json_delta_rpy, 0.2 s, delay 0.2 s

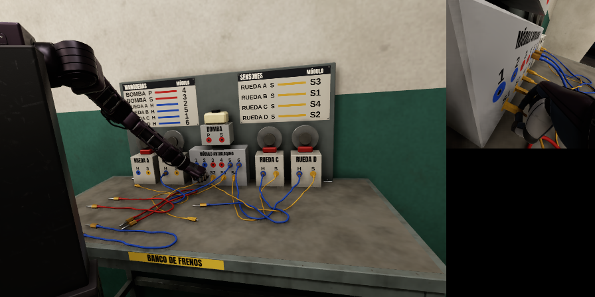R 334 -558 32, 34 -25 -91, -62 -78 -2, 0, tips 15 30 90, 16 46 92, 6 38 53, -9 36 47, -18 35 43. Base. Camera -688 -199 423, 88 -41 -22, -44 -90 -7

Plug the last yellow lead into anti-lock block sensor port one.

{"arm": {"position": {"x": -2.4, "y": 1.8, "z": -0.6}}}
